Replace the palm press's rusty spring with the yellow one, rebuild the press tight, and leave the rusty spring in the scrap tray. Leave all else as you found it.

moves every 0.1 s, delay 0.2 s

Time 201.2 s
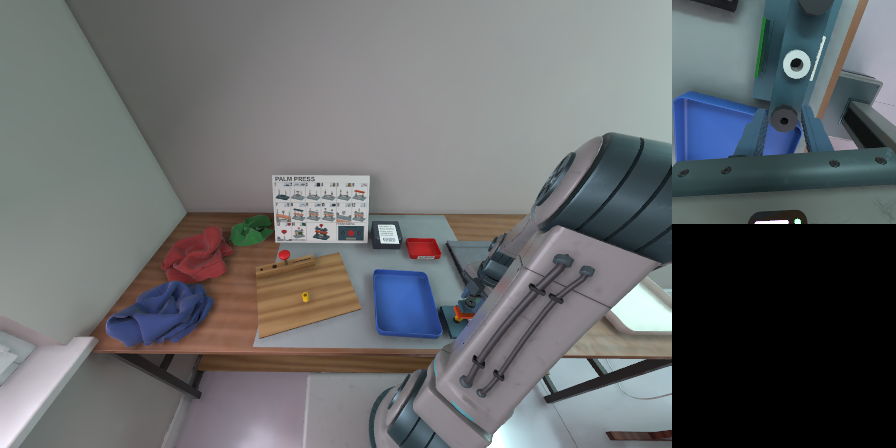C541 R602656335500600500530500405036e566529292 E500542

R500500500500539500500
R500500500500549500500
R500500500500554500500
R499500500500555500500
R500500500500555500500
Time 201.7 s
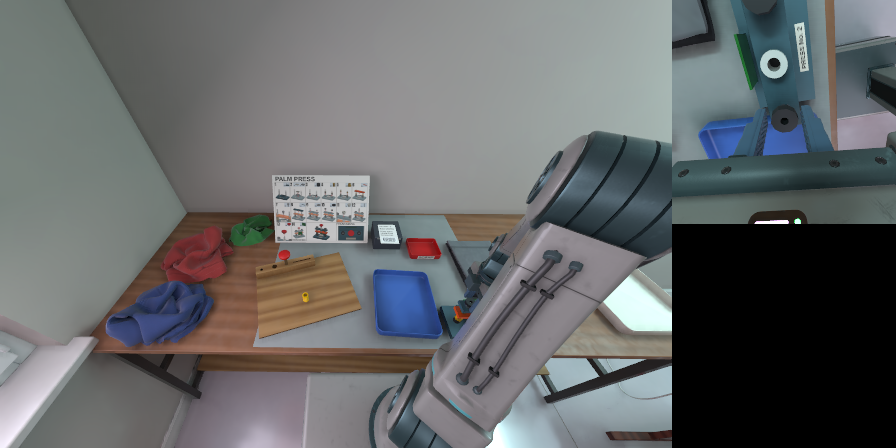C541 R602656335500600500481500402036e564529294 E500542

R500500500500556500500
R500500500500556500500
R499500500500555500500
R500500500500555500500
R500500500500555500500
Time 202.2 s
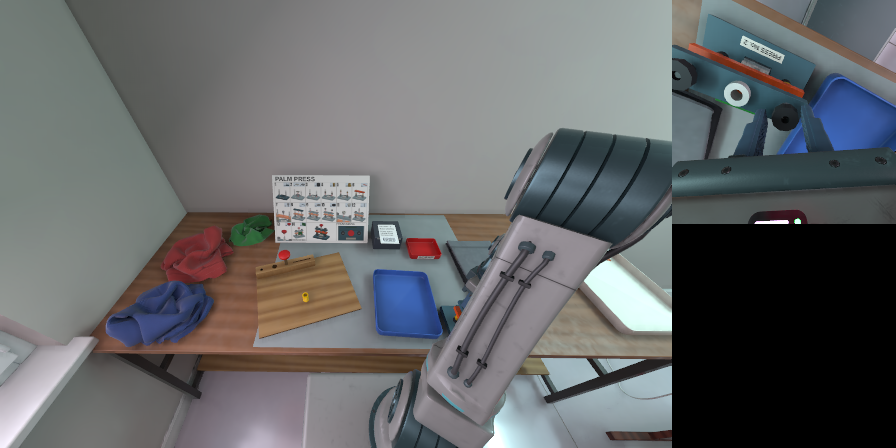C541 R602656335500600501408500461036e560529297 E500542

R500500500500556500500
R500500499500556500500e488502512
R500500499500555500500
R500500500500555500500
R500500500500555500500
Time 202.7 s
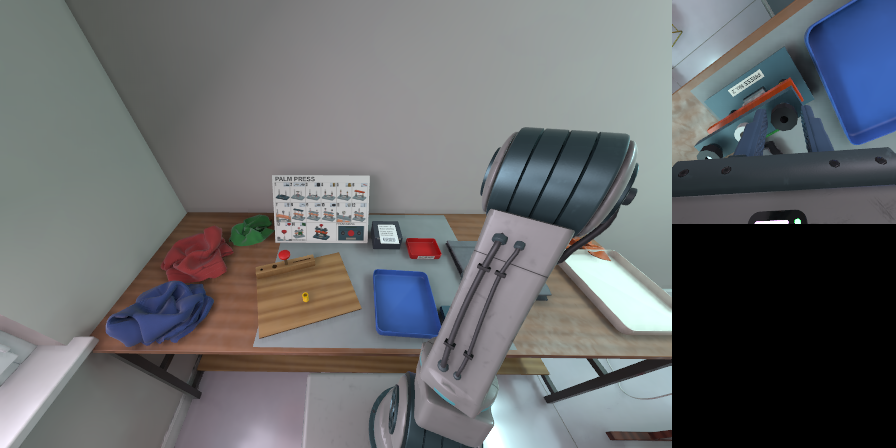C541 R602656335501600500416500554036e556530301 E500542

R500500500500555500500
R500500500500555500500
R500500500500556500500
R500500500500556500500
R500501500500555500500
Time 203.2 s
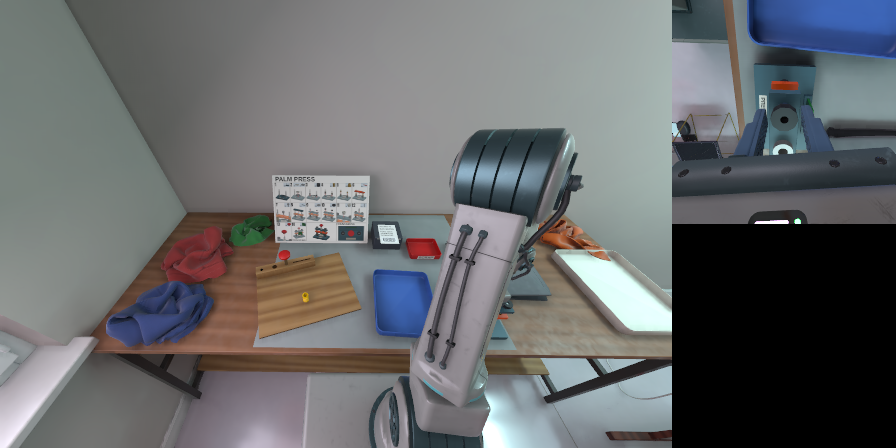C541 R602656335501600500498500600036e550532307 E500542

R500501500500555500500
R500501500500555500500e483511518
R500500500500555500500
R500500500500555500500
R500500500500556500500
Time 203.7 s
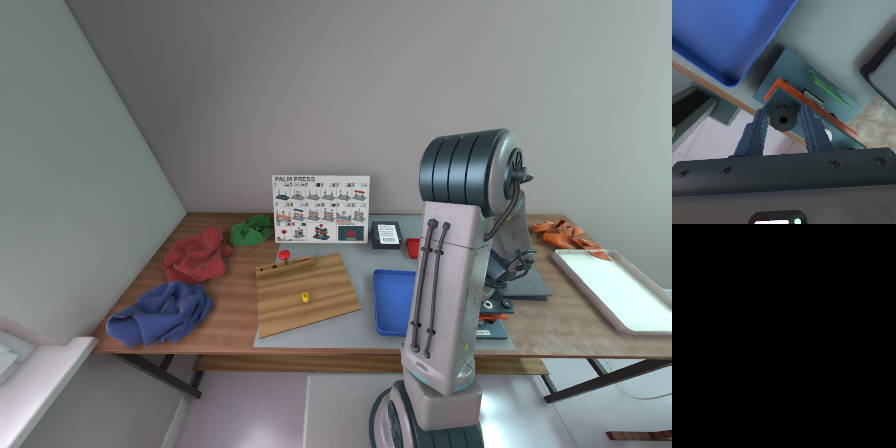C541 R602656335500600499582501558036e542536315 E500542

R500501500500556500500
R500500500500555499500
R500500500500555499500
R500500500500555500500
R500501500500553500500
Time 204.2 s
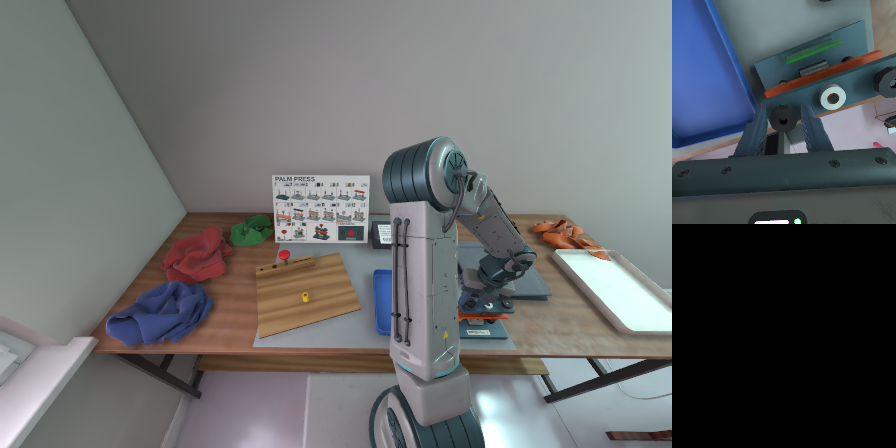C541 R602656335500600500593500464036e534543324 E500542

R501501500500545500500
R500500499500534500500e490516514
R500500500500519500500
R500500500500507500500
hold
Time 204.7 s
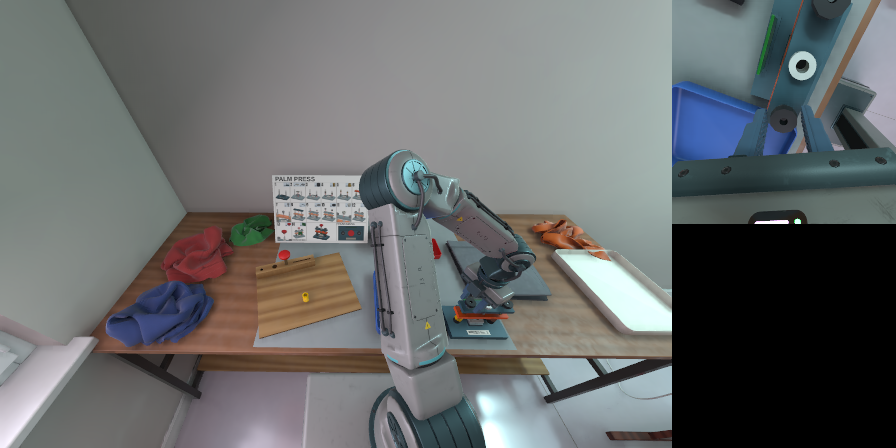C541 R602656335500600500536500407036e527552333 E500542

hold
hold
R500500500500500500464
hold
hold
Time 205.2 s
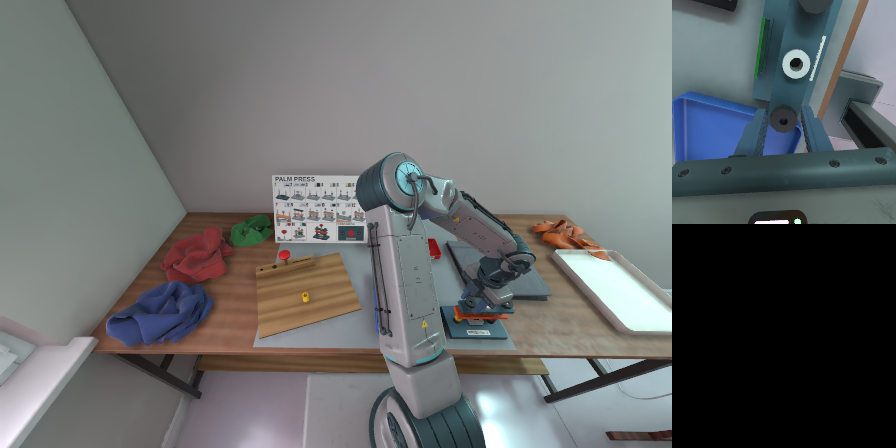C541 R602656335500600500530500405036e526553334 E500542

hold
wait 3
R500500499500488500500
R500500499500475500500
R500500499500461500500
R500500500500451500500
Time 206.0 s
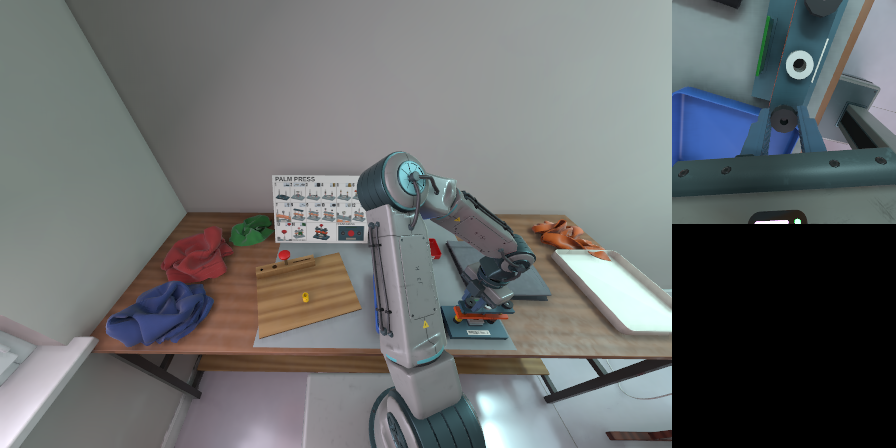C541 R602656335500600500540500408027e526553333 E500542

R500500500500445500500
R500500500500444500500
R500499500500445500500
R500499499500445500500
R500499499500444500500
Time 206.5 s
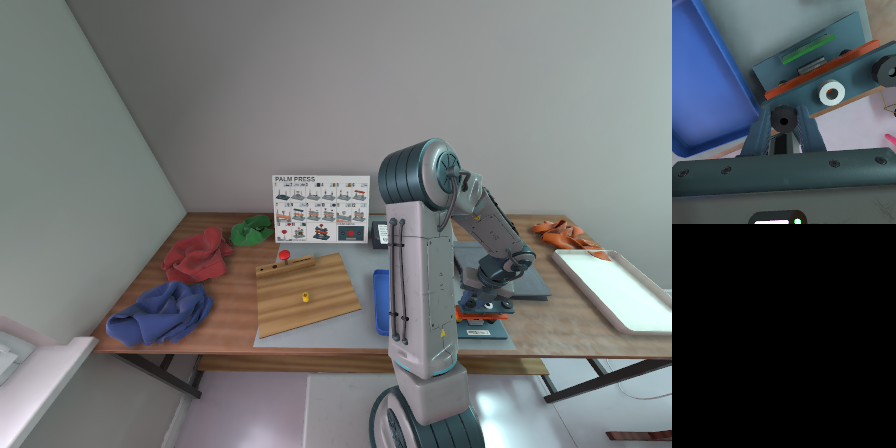C541 R602656336500600500596500472027e533543325 E500542

R501499499500444500500
R501499499500445500500
R501499499500445500500
R501499499500445500500
R501499500500444500500
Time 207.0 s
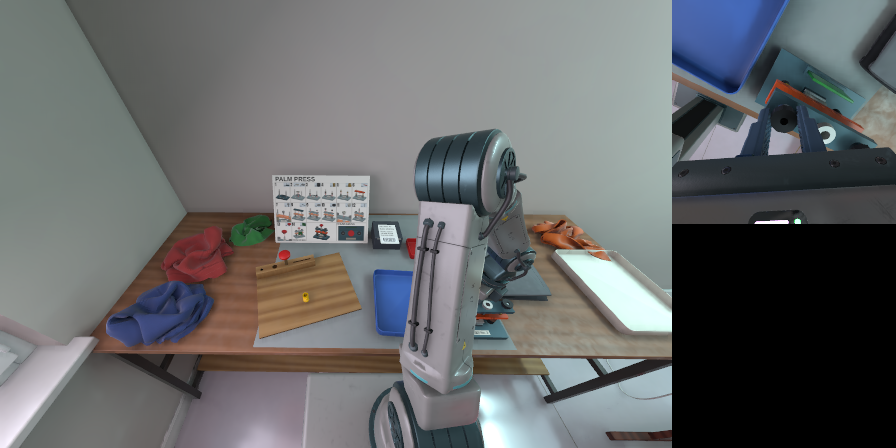C541 R602656336500600500577500564027e543536315 E500542

R501499500500444500500
R501499500500445500500
R501499500500445500500
R501499500500445500500
R501499500500445500500
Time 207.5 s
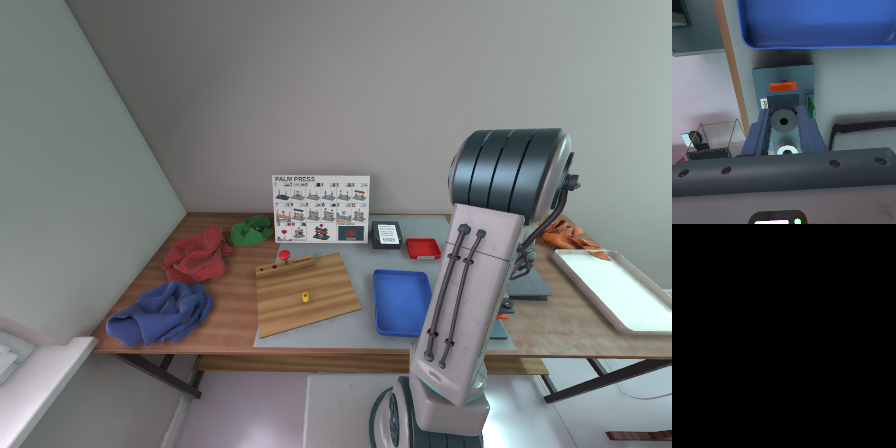C541 R602656335500600500490500599027e550532307 E500542

R501499500500445500500
R501499500500444500500e508498492
R501499500500444500500
R501499501500445500500
R501498501500445500500
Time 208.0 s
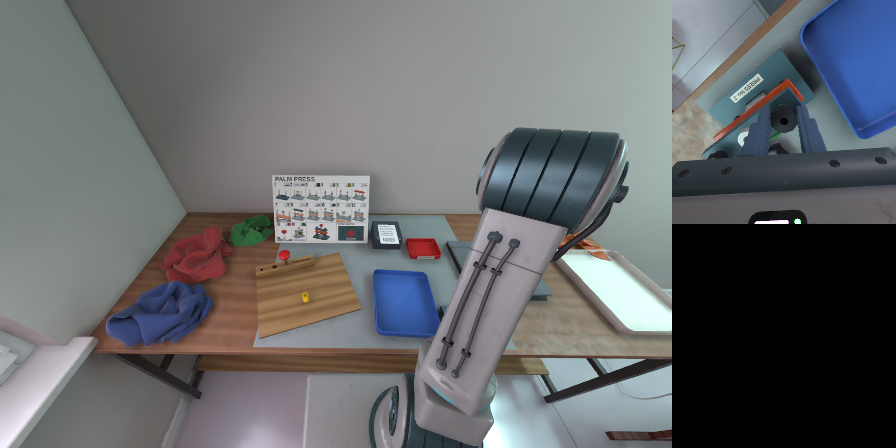C541 R602656335500600500412500547027e556530302 E500542

R501498501500444500500
R501498501500444500500
R500498501500445500500
R500498501500445500500
R500498501500445500500
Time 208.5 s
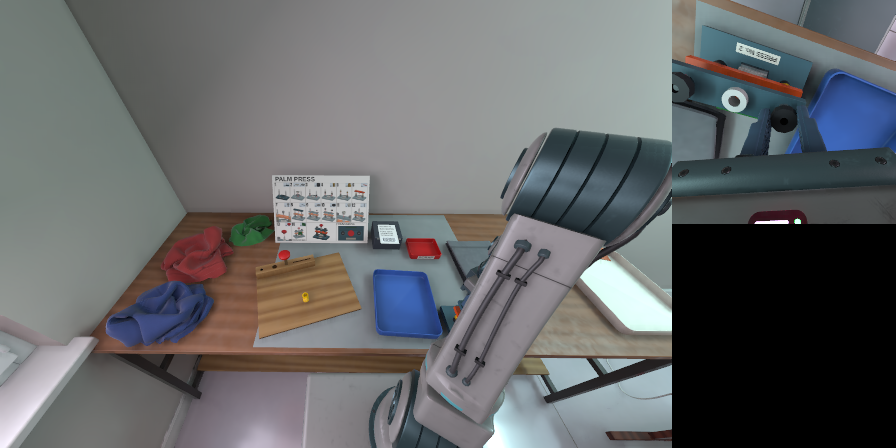C541 R602656335500600500412500453027e560530297 E500542

R500498501500444500500
R500498500500444500500
R500498500500446500500
R500498500500455500500
R500498500500466500500
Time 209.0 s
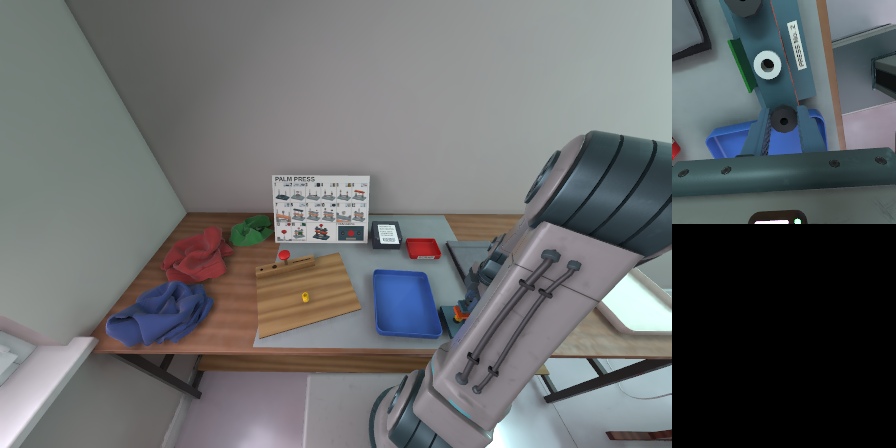C541 R602656335500600500490500401027e564529293 E500542

R500498500500481500500
hold
hold
hold
R500498500500500500514
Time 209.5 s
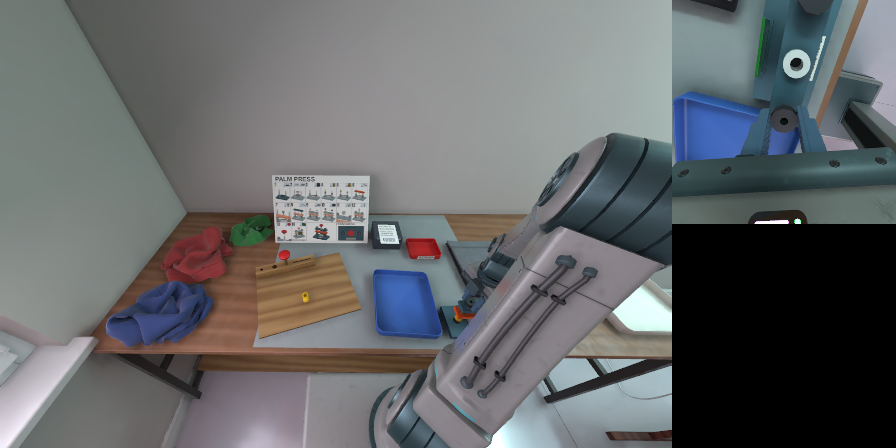C541 R602656335500600500530500405027e567529292 E500542

R500498500500500500509
hold
hold
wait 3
R500500500500511500500
R500500500500525500500
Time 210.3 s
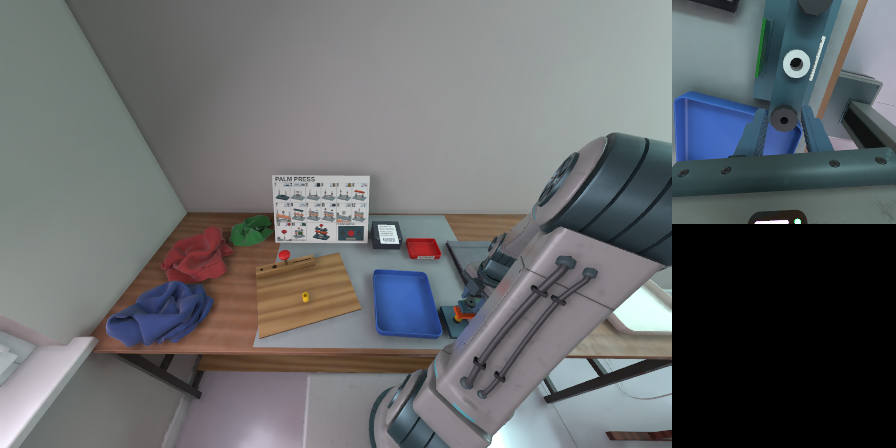C541 R602656335500600500530500405036e566529291 E500542

R499500500500540500500
R499500500500549500500
R500500500500554500500
R500500500500555500500e490501509
R500500500500556500500
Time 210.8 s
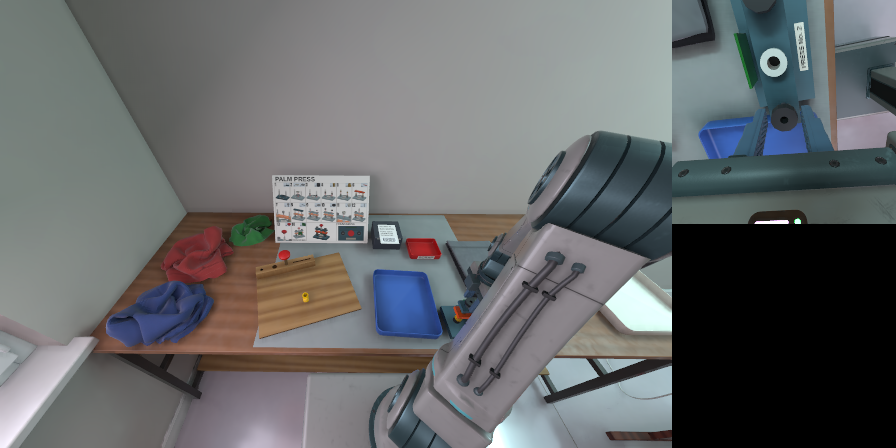C541 R602656335500600500481500402036e564529293 E500542

R499500500500555500500
R500500500500555500500
R500501499500555500500
R500500500500556500500
R500500500500556500500
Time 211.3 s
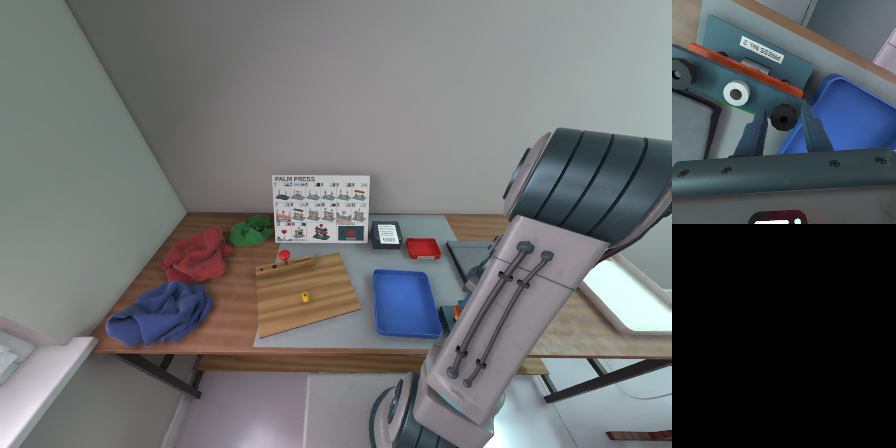C541 R602656335500600500408500460036e560529297 E500542

R500500500500555500500
R500500500500555500500
R500500500500555500500
R500500501500556500500e488503512
R500500501500556500500
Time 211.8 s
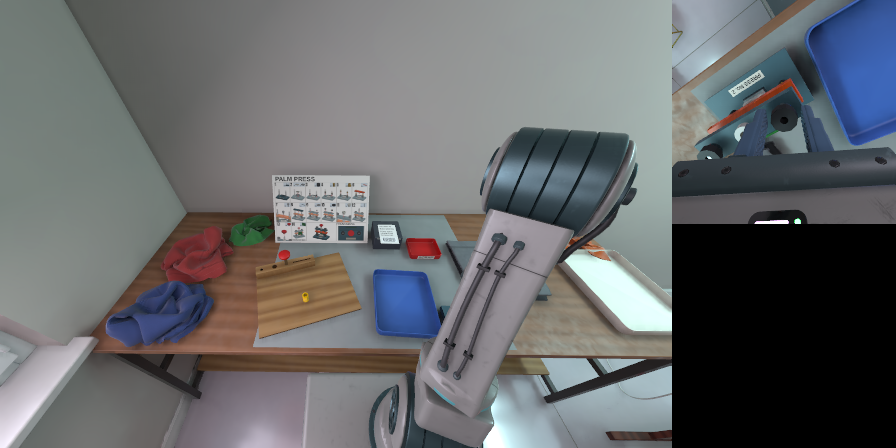C541 R602656335500600500416500554036e556530301 E500542

R500500500500555500500
R500500500500555500500
R500500500500555500500
R500500500500555500500
R500500500500555500500e484507515
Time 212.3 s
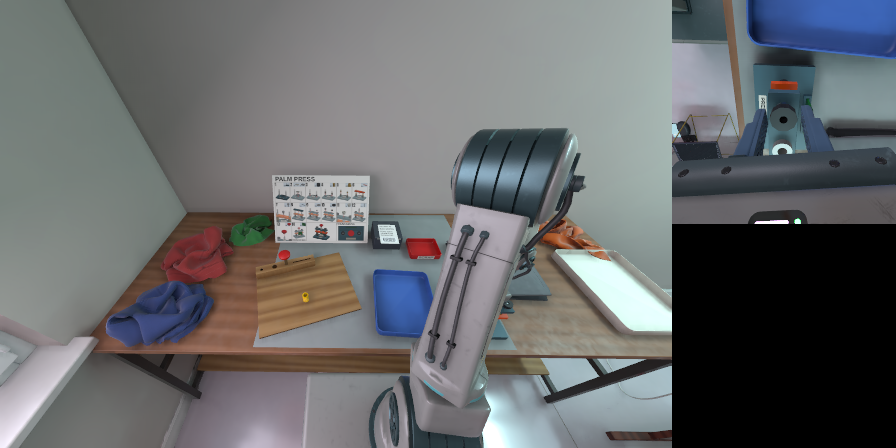C541 R602656336500600500498500600036e550532307 E500542

R500500500500556500500
R500500500500555500500
R500500499500555500500
R500501499500555500500
R500501500500556499500
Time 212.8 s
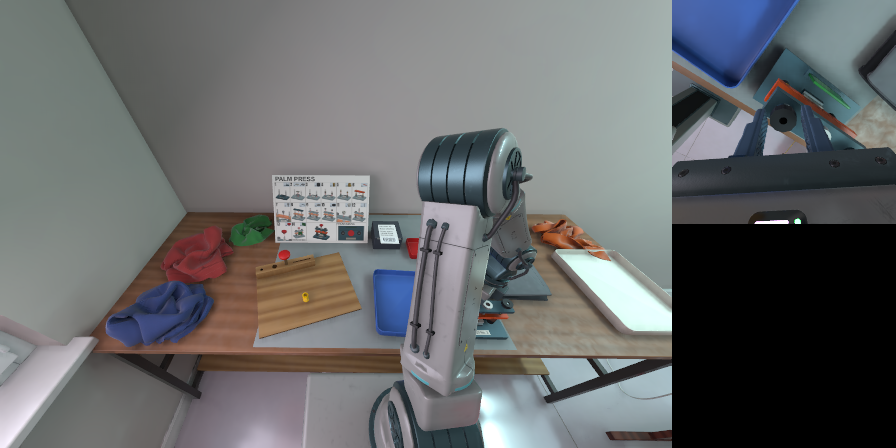C541 R602656336500600500582500558036e542536314 E500542

R500500500500555500500
R500500500500555500500
R500500500500555500500e481520523
R500500500500555500500
R500500500500554500500
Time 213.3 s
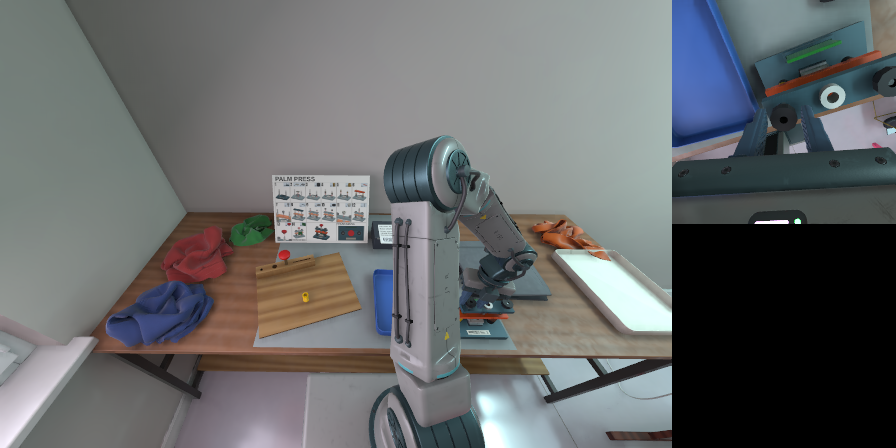C541 R602656335500600500593500465036e534542323 E500542

R501501500500545500500
R500501500500534500500
R500500500500519500500
hold
hold
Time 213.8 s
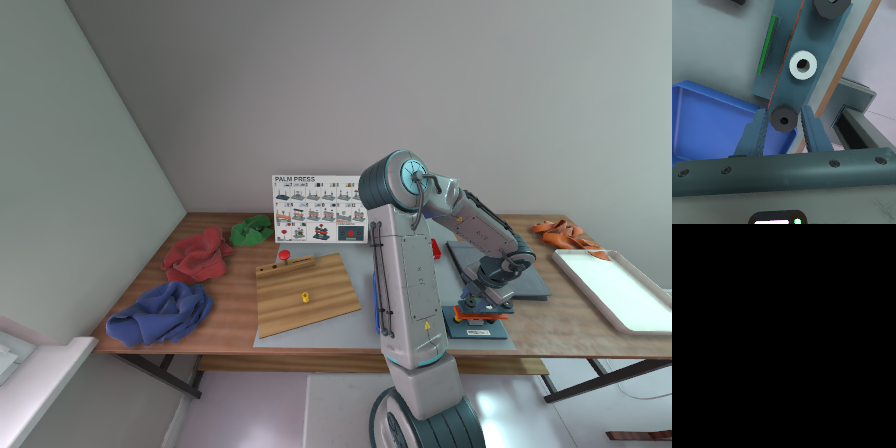C541 R602656335500600500536500407036e526552332 E500542

hold
R500500500500500500464
hold
hold
hold
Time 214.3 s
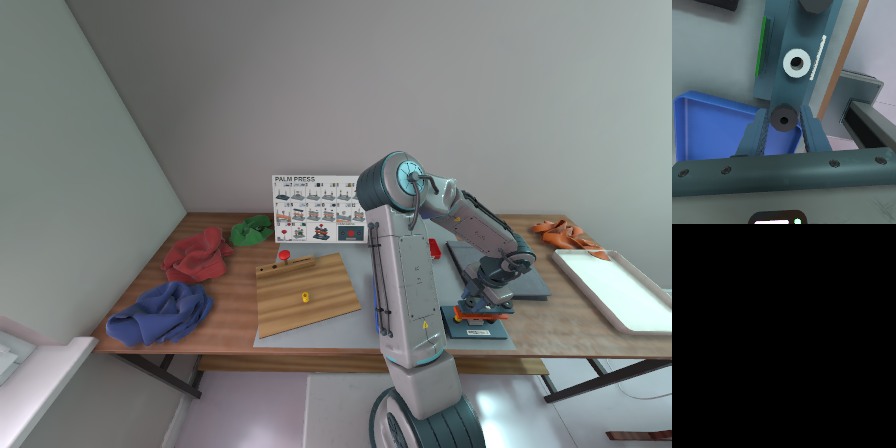C541 R602656335500600500530501405028e526553333 E500542

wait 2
R500500500500488500500
R500500500500475500500
R500500500500461500500
R500500500500451500500
R500499500500446500500
